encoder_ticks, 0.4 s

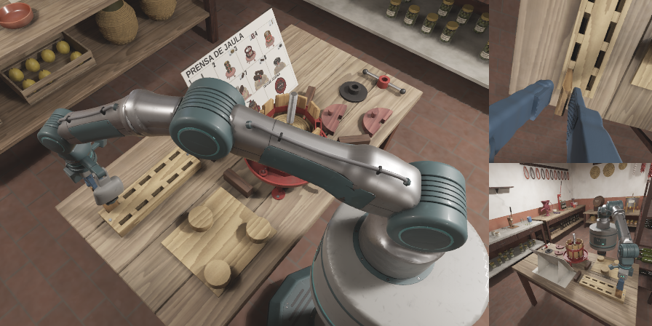R joints -22 68 51 0 61 -64, 718 280 153, 0 0 -100, -100 6 0, 26. Torso joints 255. Base. Camera 98 430 1029, 35 -43 -83, -79 -62 -1
1795,2827,2626,2047,2737,1316,26,255,0,0,2048

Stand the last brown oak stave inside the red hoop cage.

1795,2829,2621,2046,2740,1316,0,255,0,0,2048
